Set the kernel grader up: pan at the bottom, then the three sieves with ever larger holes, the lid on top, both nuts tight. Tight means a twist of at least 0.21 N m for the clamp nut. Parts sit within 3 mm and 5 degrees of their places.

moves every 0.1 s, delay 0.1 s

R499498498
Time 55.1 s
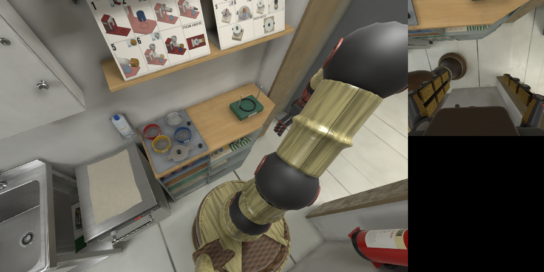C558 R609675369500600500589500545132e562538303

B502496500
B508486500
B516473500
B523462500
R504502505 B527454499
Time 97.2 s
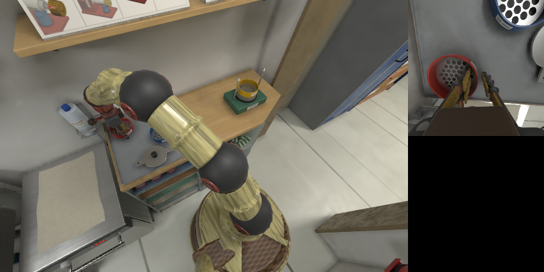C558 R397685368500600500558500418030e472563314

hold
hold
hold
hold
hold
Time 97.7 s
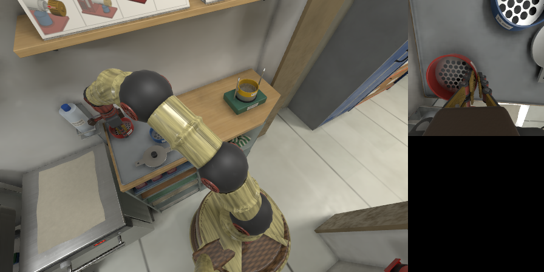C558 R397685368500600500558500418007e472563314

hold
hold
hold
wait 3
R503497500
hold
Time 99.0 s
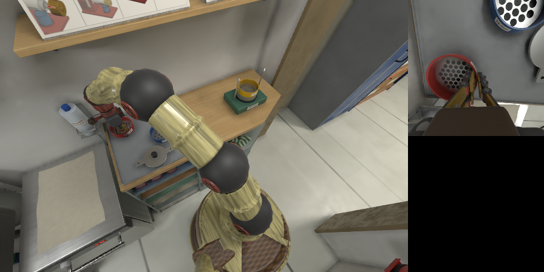C558 R399682368500600500558500418006e473563313

R539473502
R550477504
R554481504
R555484504
R555486504
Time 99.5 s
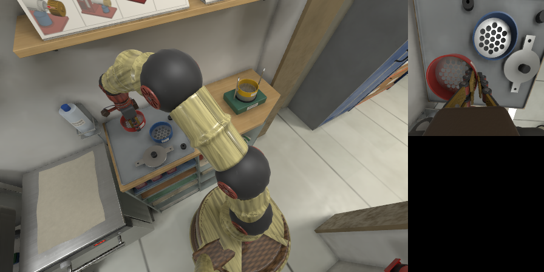C558 R423670370499600500558501418006e491548308

R556487504
R556488504
R556488504
R557489505
R557489505
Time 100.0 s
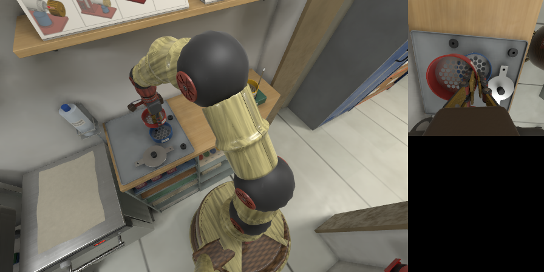C558 R452665372499600500558501418006e508539302

R557490505
R556490506
R556490507
R557491507
R557491506
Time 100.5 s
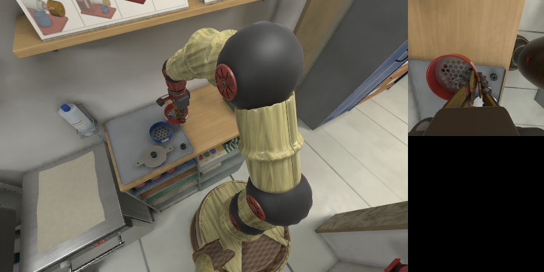C558 R481660375499600500558501418006e522534295

R557491507501500499500
R557491507
R557492508
R557491509
R557491509
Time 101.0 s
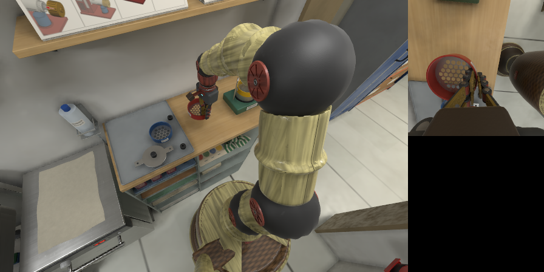C558 R507657378498600500558501418006e529532291

R557492509
R556492510
R556491512
R555491513
R555491515
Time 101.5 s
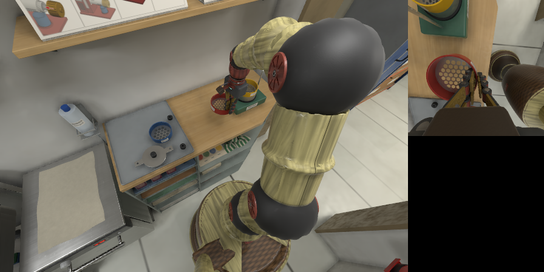C558 R536653383498600500558501418006e535532291

R555491517
R554491519
R551491523501500499500
R548491527
R543491534
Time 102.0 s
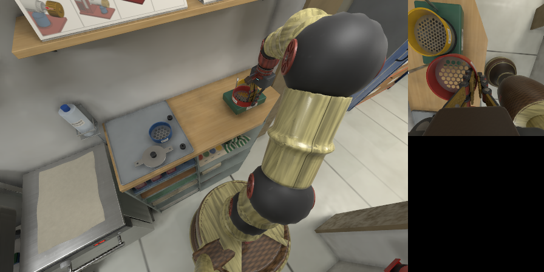C558 R566649394498600501558501418006e544535302

R535491541
R520492548
R506495550
R496501543
R492508531
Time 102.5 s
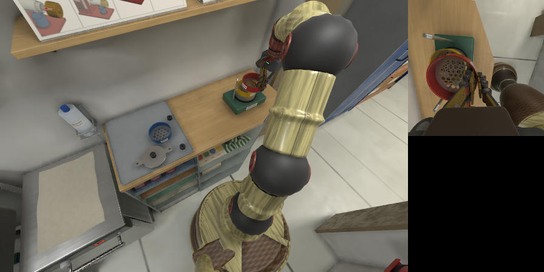C558 R575647416499600500558501418006e549542317

R493510517
R497508506
R499503501
R500500499
hold
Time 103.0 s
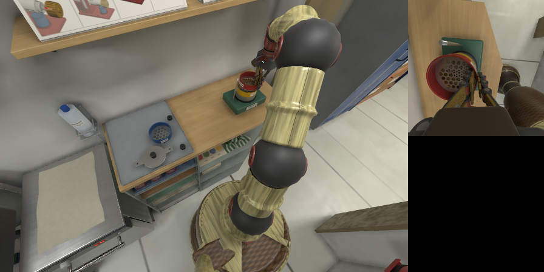C558 R573652422499600501558501418006e550546325

hold
hold
hold
R498498498
hold
R498497498
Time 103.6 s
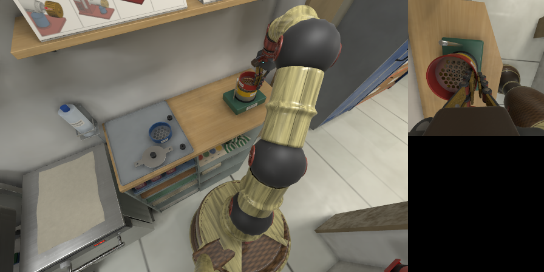C558 R573652422499600501558501418006e550546325

R499497498
hold
R500499499
R499502500501498501500
R498506501502496501500
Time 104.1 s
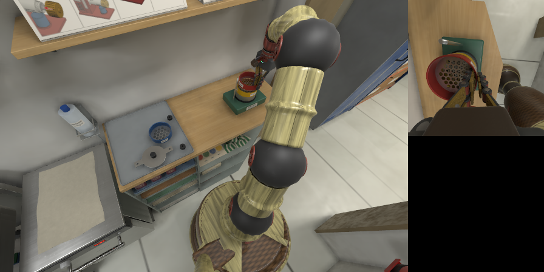C558 R573653423499600501558502419006e550547326

R498507501502497501500
R498506499
R499505499
R499504499500500500500
R500502498498500499500
